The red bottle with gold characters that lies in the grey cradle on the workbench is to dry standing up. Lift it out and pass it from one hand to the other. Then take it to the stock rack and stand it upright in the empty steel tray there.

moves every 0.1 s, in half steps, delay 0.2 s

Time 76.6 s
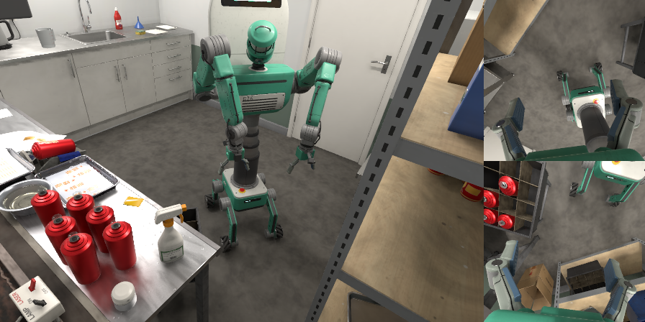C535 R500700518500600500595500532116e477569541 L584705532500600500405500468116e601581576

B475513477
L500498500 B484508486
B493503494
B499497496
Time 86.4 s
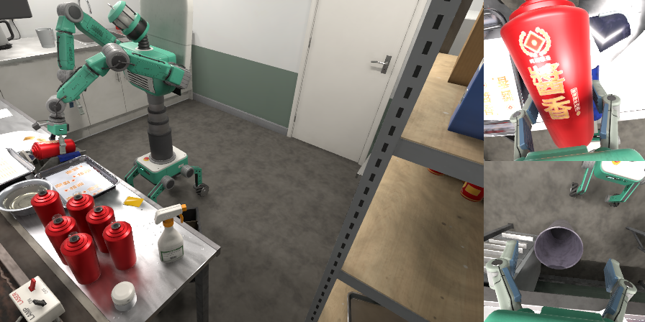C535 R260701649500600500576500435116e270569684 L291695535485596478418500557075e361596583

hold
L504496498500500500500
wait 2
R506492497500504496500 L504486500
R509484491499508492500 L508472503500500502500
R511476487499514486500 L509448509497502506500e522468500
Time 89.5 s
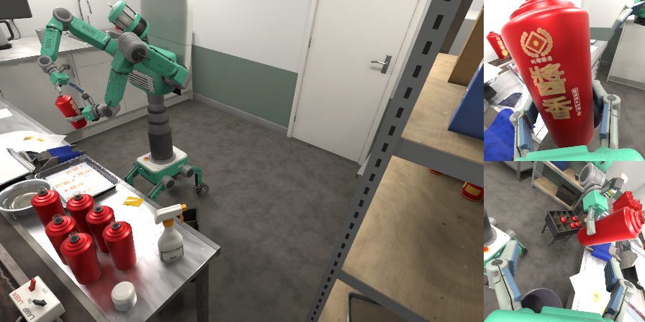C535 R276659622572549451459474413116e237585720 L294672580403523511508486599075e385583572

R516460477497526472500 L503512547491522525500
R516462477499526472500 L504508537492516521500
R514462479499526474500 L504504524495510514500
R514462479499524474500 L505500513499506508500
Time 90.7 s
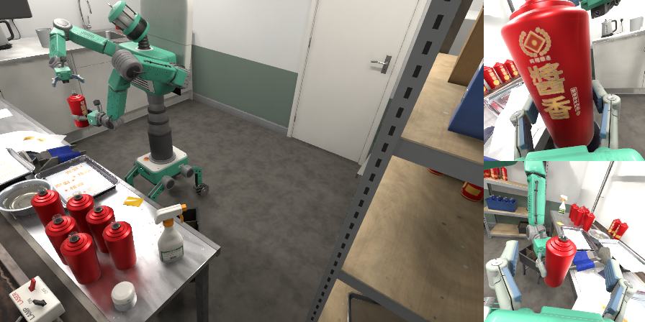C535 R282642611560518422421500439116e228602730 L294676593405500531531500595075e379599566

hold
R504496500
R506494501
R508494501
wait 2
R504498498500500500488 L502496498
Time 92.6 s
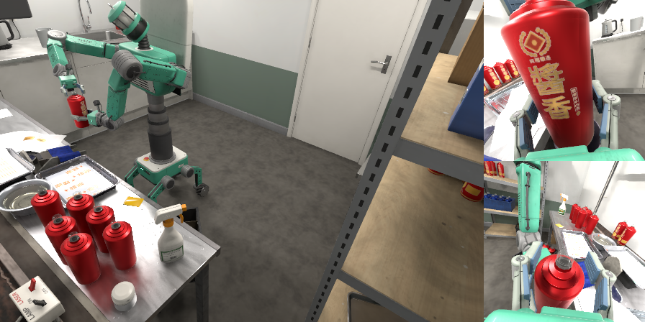C535 R296646593560518422421498438068e227614708 L294676593405500531531500595075e379599566

R502498502500500500460
R502496500500500500460
R504496500500500502460
R504498502500500502472
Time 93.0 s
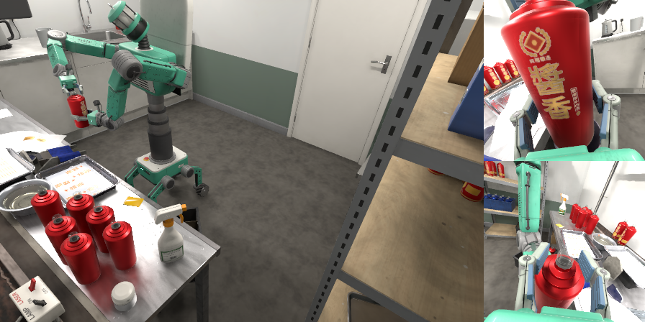C535 R296647593560518422421498438035e227614708 L294676593405500531531500595075e379599566

R504498502500500500500
hold
hold
hold
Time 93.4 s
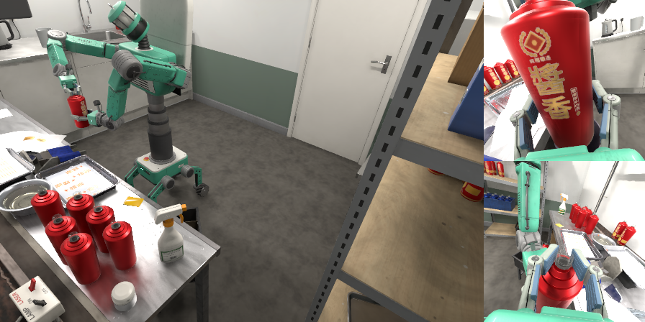C535 R296647593560518422421498439021e227613708 L294676593405500531531500595075e379599566

hold
L502496502500500500525
hold
hold
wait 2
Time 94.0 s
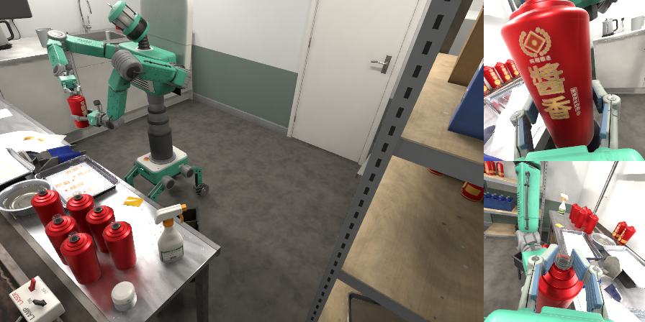C535 R296647593560518422421498439021e227614708 L294676593405500530530501595075e379599566

hold
L504498500
hold
L510498499500500500515
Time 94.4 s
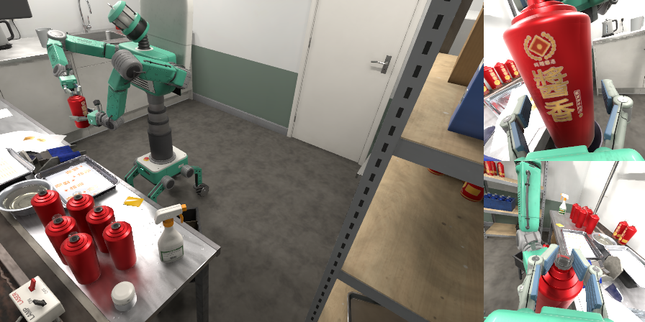C535 R296647593560518422421498438021e227614708 L294676593405500531531501595101e379598566

L525498494
L546502486
L566506480500500498500
R499500506500502500500 L574514481499500494500
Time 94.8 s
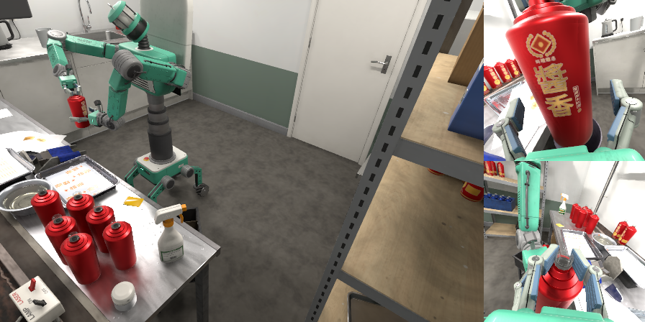C535 R296647593560518422421498438020e227613708 L296676593405500531531500595116e381598566

R492510515500506500500 L568522487497498486500
R481526528500510500500 L555532493496496478500
R465544545498514498500 L544540498495494471500
R456558558498518498500 L540546502493494467500
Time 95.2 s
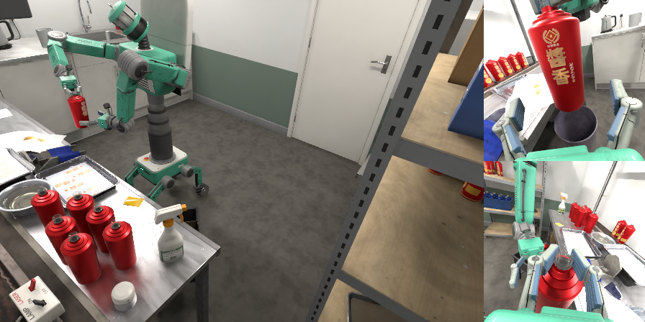C535 R296648594559519421420498440020e226617710 L310680588405505530530500596116e388596563

R452564564500520498500 L538546504491494465500
R453564566500520496500 L538544504491494467500
R453566566498522496500 L540544502493494467500
R453568564498522498500 L540544500493494465500
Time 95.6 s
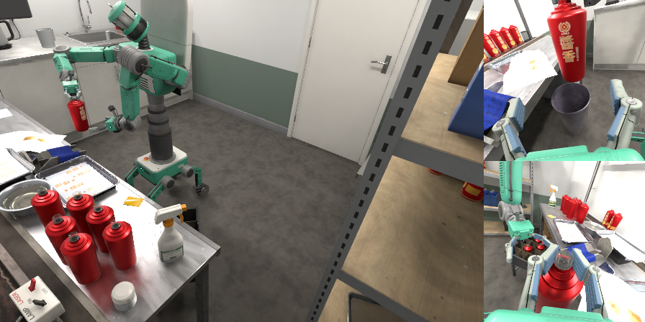C535 R286660604548519414413498451020e222642726 L319690588407528524525498597116e387592566

R453568566500522498500 L540542500493494465500
R457564568500522498500 L538540498493494467500
R461562568500524498500e541548592 L538538498493494467500
R467558569500524500500e544536587 L538536498493492469500
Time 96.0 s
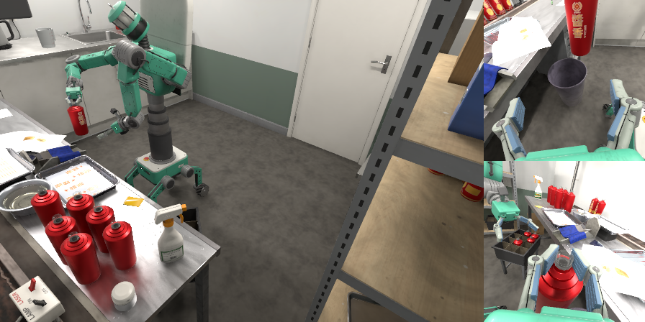C535 R276675618534518408406500465020e227661747 L327699588416551518520497598116e383588571

R473554566500522500500e544530581 L534532499493494471500
R476550564500522498500e547528573 L532530499495494471500
R478546560500520498500e549526569 L532526497495494473500
R478544558500520500500e552522563 L530524497494496477500
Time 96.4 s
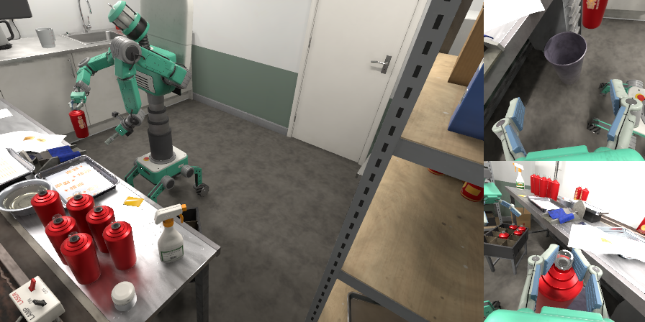C535 R267688633518518403402500482020e237669767 L335707588429569512515498599116e376585577

R478542556500520500500e543508554 L526522499496496480500
R481538550500518498500e524490541 L520518500498496484500
R484534543500514498500e507478527 L514510499497498490500
R484530539498514500500e502474520 L510506499497500492500
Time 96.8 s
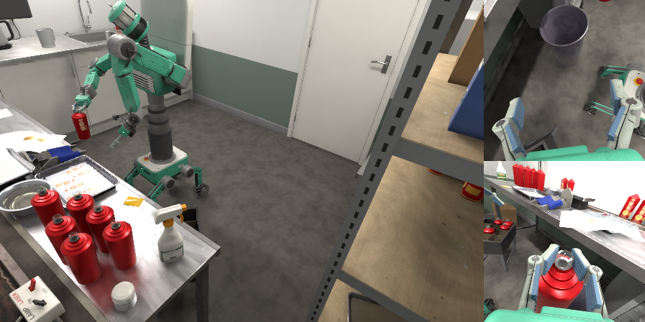C535 R262699646504518402400500496020e247673781 L341713587442581507511499599116e370585582

R487524535500512500500e500476516 L508502499
R491518529500510500500e499480512 L504500500
R496508518e497488506
Re500496502
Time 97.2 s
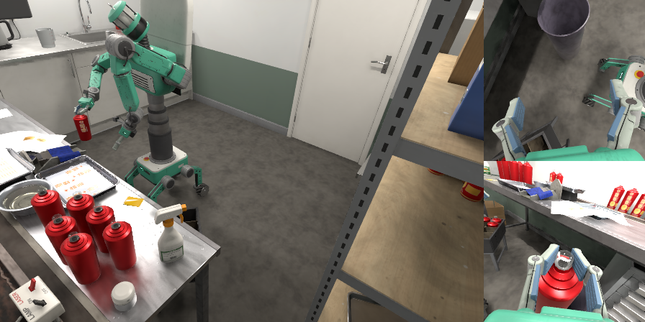C535 R258706654494517402400501506020e248668786 L343715587447585505510500600116e368585585

R502496500
hold
hold
hold
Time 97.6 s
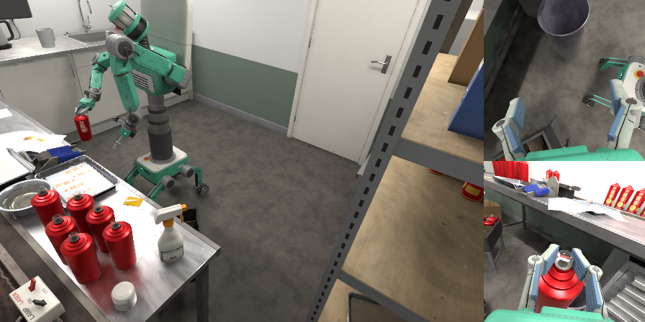C535 R257708657491518402400501509020e248666787 L343715587447585505510500600116e368585585

hold
R502492500
hold
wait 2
B500502501
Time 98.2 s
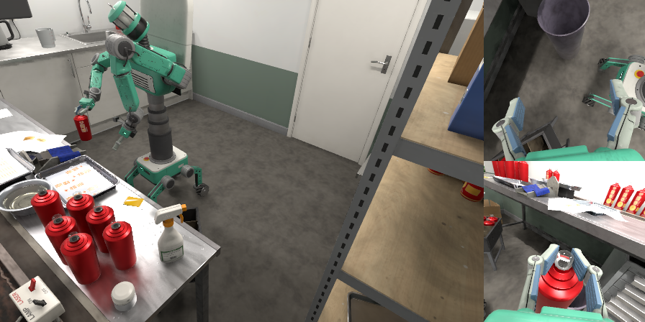C535 R257708657491518402400501509020e248666787 L343715587447585505510500600116e368585585

B499507506
B498514513
B496522520
R509492495 B495530528
B493537535
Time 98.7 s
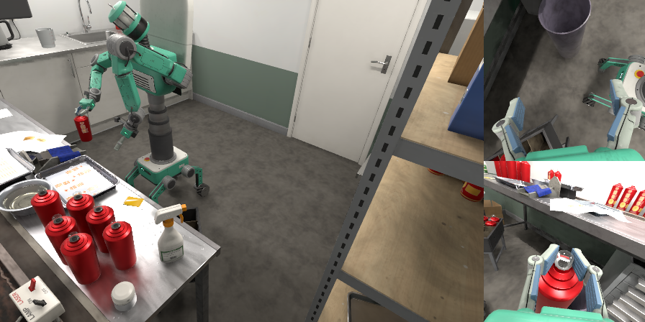C535 R259708654493517402400501507020e248666783 L346715586447585504508500600116e372585583

B492543541
B490549547
B489555553
B488560558
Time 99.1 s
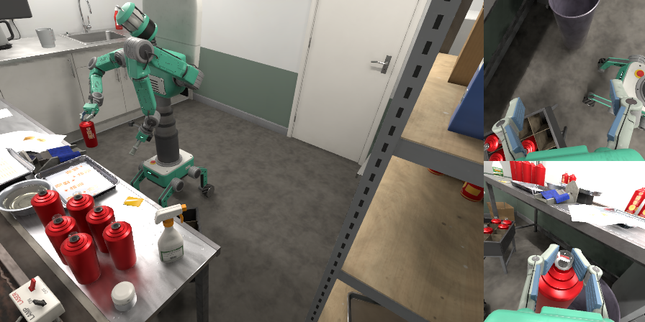C535 R277708635503518402400501497020e253666763 L370716576447585499498500600116e396585576

B487563561
B485566564
B484569567
B485571569
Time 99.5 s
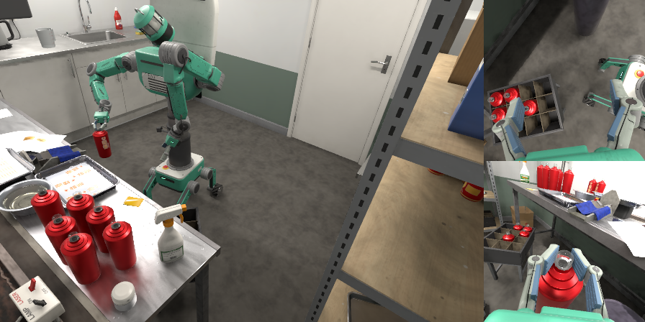C535 R310708608519518403402501480020e265666731 L412716566448585490482500598116e437585570

B485572569
B485571569
B484570568
B485568566
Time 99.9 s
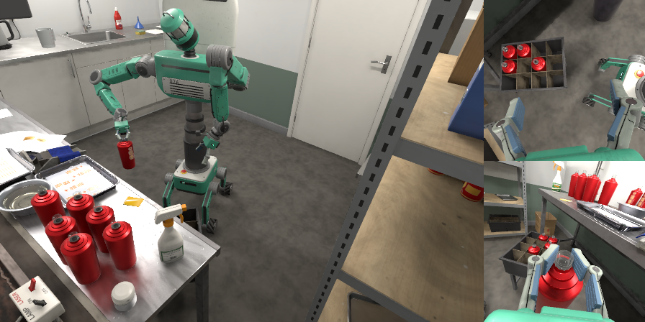C535 R355708584538517409408501461020e286666695 L463716563451585480462500593116e487585572

B486566563
B487562560
B488558556
B489552550
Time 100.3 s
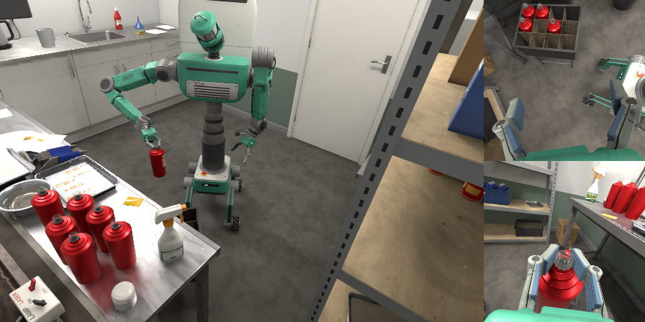C535 R403708570555517418417501444020e313666666 L513715570455584471445500583116e533585584

B491546544
B492540539
B494534533
B495526525
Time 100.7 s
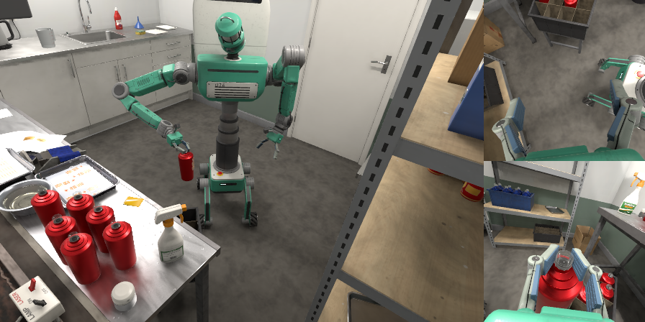C535 R441708566567518428426500432020e338666647 L550716583460584464433500574116e568585600

B497518518
B498511511
B501504505
B507500507
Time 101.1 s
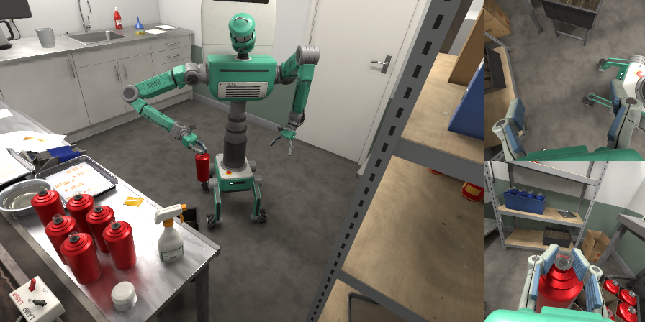C535 R461707566572518433432500427020e352666638 L568716591463584461427500569116e584585610

B516499515
B525500524
B534501533
B543502542
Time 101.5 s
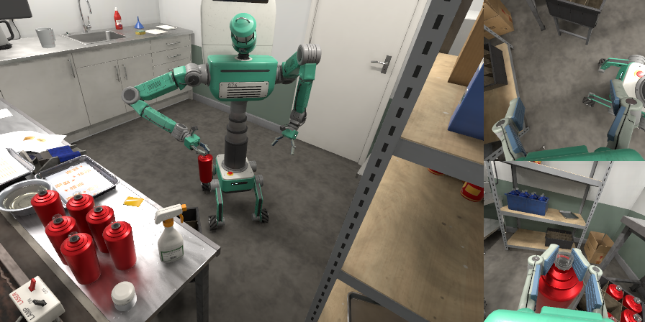C535 R465708562574517435434501425020e354666631 L571715591465585460425500566116e588585609

B551502550
B557502556
B562502561
B566502565
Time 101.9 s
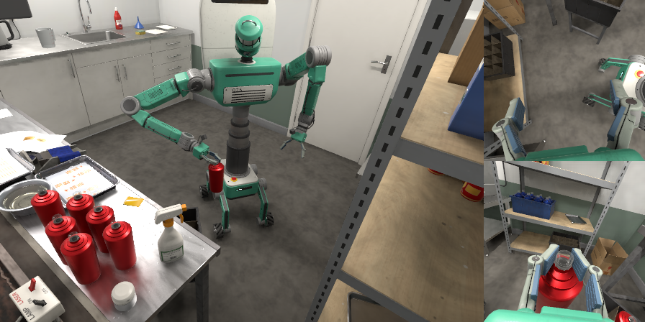C535 R483708541581517445444500417020e365666597 L586715582470585456418500557116e600585603

B569503569
B571504571
B571504570
B570503569
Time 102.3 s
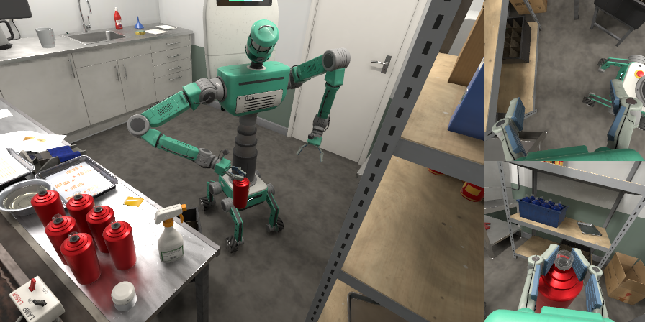C535 R517708513591517461461501408020e391666545 L610715573479585451409500540116e621585596

B568503567
B564503564
B559503559
B552502553
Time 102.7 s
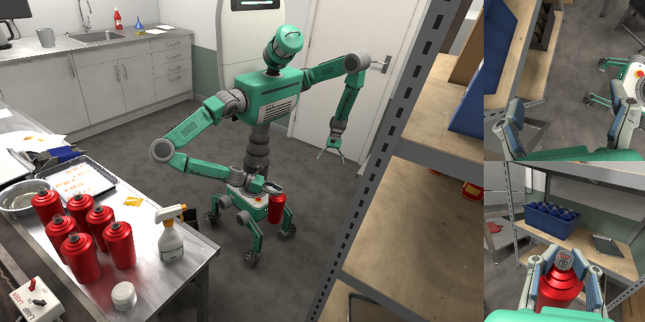C535 R560708490597517481480501402020e429666496 L638715568489585448402500521116e644585593

L498496504500498500500 B545501546
L498496504 B537501537
B529500528
B520500520
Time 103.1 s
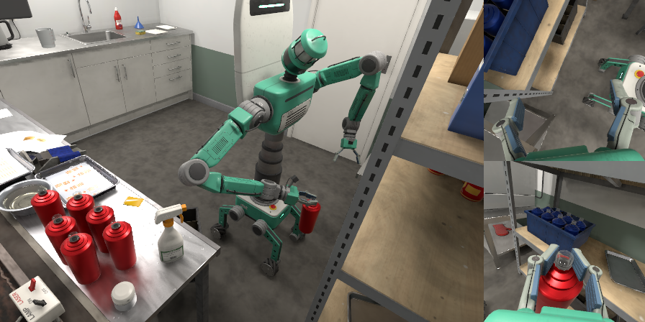C535 R595708480598518496496501400020e465666464 L660716568497585447400500505116e661585594

B510500511
hold
hold
hold
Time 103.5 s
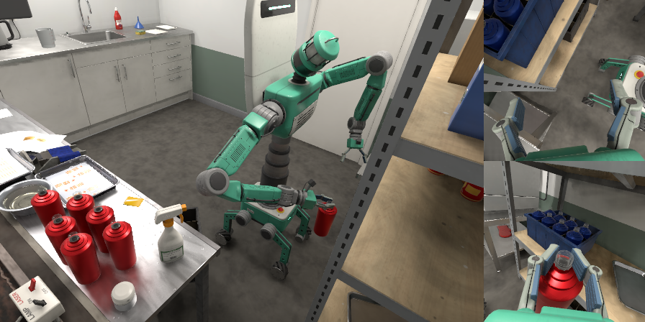C535 R610708477598518502502501400020e481666453 L669715569501585447400500498116e668585595

hold
hold
hold
R503498486500506500500e507498495
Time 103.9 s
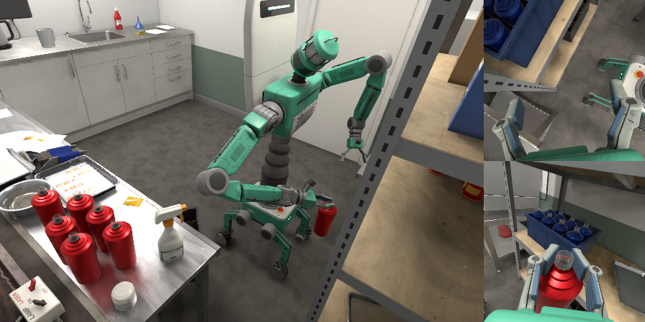C535 R609708477598518502502501400020e481666453 L669715570501585447400500498116e668585595

R508500465500514500500e513492487
R514500435498522500500e522490482
R519502411498530500500e528490479
R522502398500536500500e534494477
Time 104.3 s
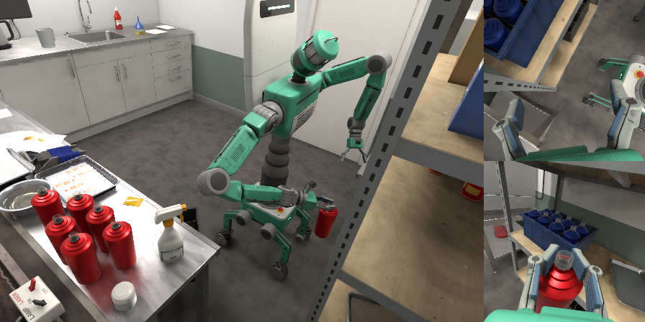C535 R610708473598518498498501400020e482666452 L669715570501585447400500498116e668585595

R523502394500538500500e536500479
R523502394500538500500e538504482
R521502394500538500500e535516489
R521502392500538500500e537524494
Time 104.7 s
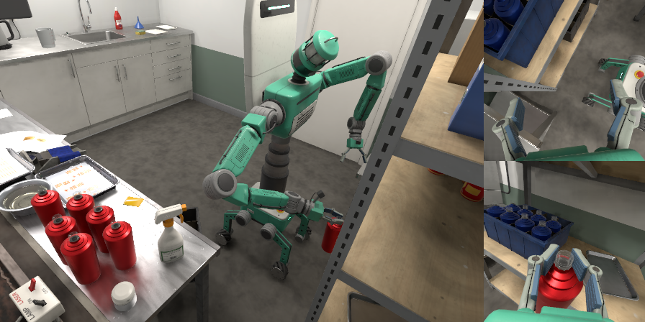C535 R615710452595518474474500403020e489664448 L669715570501585447400500498116e668585595

R521504394500538500500e538534498
R525502394500538500500
R526504396500534500500
R536504401500524500500
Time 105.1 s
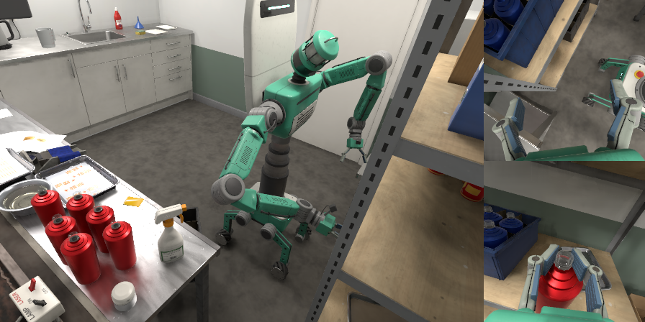C535 R619712429585517449449500414020e496669446 L669715570501585447400500498116e668585595

R545504406500514500500e561516490
R553504411500508500500
R557504413
R556508419
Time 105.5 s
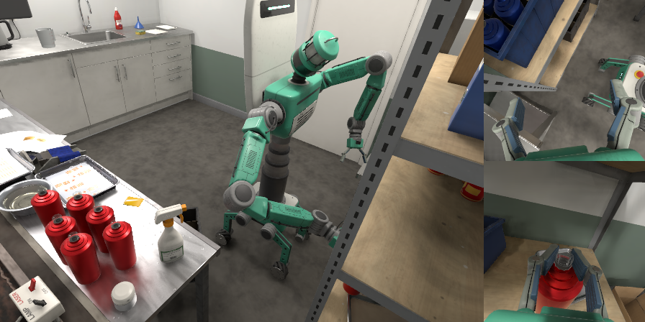C535 R627714407574517435434500425020e508675445 L669715570501585447400500498116e668585595

R552510425
R540520442
R526524460500500500500
R514522479
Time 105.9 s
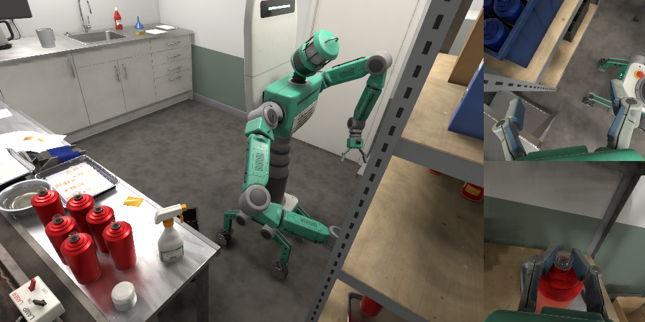C535 R639717388573517434433500426020e522679445 L669715570501585447400500498116e668585594

R507514491
R502506498
hold
hold
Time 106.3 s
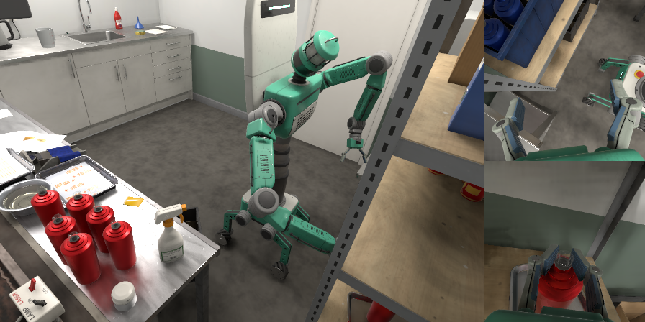C535 R643723382573517434433500426020e530683447 L669715570501585447400500498116e668585595

hold
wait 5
R500498504
R500504504
R500506504
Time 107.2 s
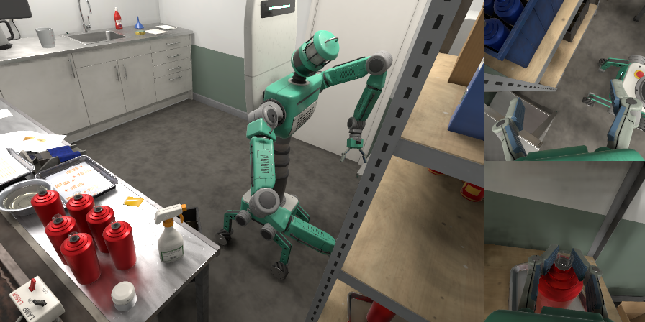C535 R644724382573517434433500426020e530683447 L669715570501585447400500498116e668585595

R498504502
R498504502
R500506502
R500510504
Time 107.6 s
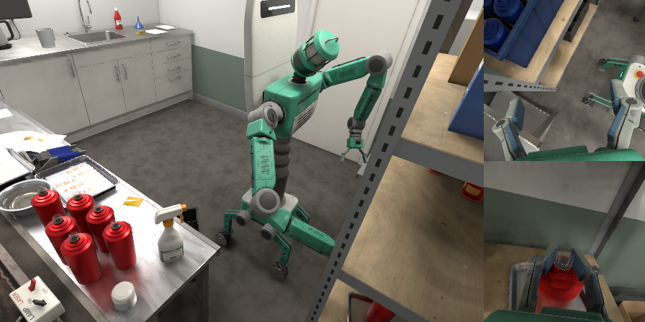C535 R644726382573517434433500426020e531684448 L669715570501585447400500498116e668585595

R500496502
R498496504
hold
hold
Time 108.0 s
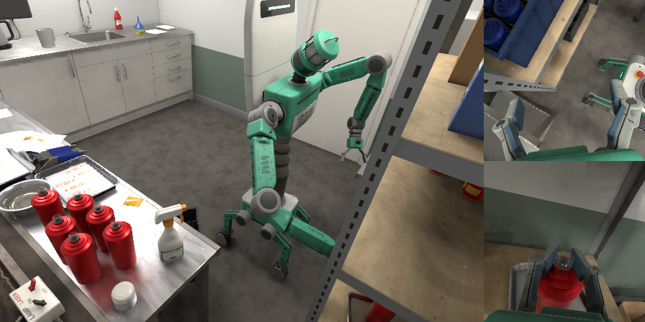C535 R644726382573517434433500426020e532685448 L669715570501585447400500498116e668585594

hold
hold
R498496504500500500539
hold
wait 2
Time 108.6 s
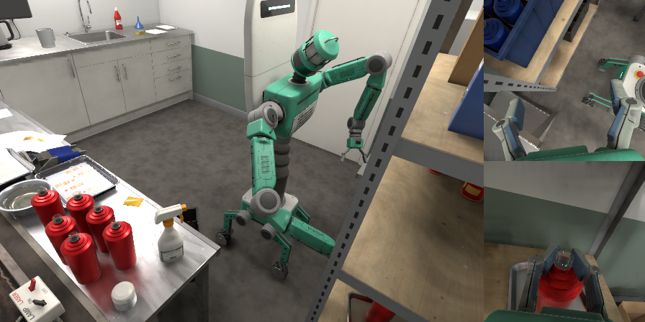C535 R644726382573517434433500426020e531685448 L669715570501585447400500498116e668585594

hold
hold
hold
R491494509
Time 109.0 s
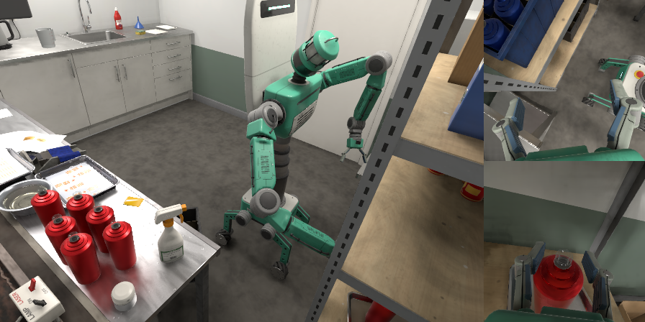C535 R644726382573517434433500426059e531685448 L669715570501585447400500498116e668585594

R480492520500500500540
R462490536500500500540
R445486551500500500540
R434486562500500500540
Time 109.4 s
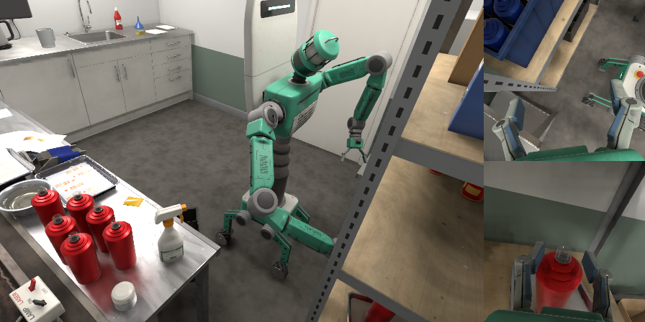C535 R641726384573517434433500426060e529684448 L669715570501585447400500498116e668585594

R429484565500500500534
R429486567
R429486567e433476503
R431486566e437476506
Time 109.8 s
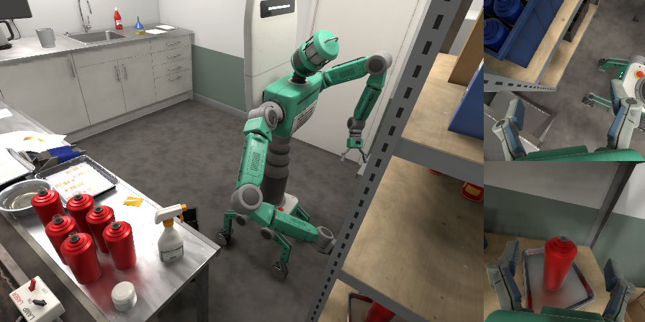C535 R627723397573518434432500426116e513679446 L669715570501585447400500498116e668585595

R434486562
R445488551
R462490536
R480494520
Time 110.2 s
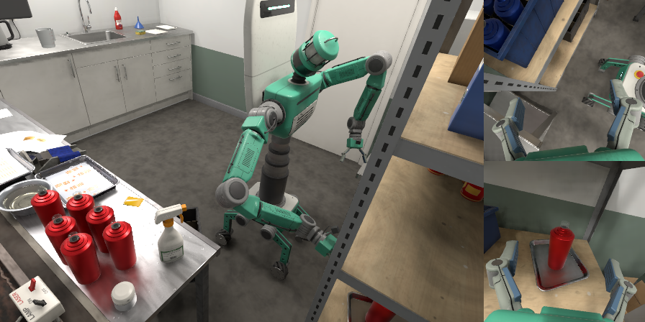C535 R612721410573518434433500426116e499672446 L669715570501585447400500498116e668585595

hold
R498496502
hold
hold
hold
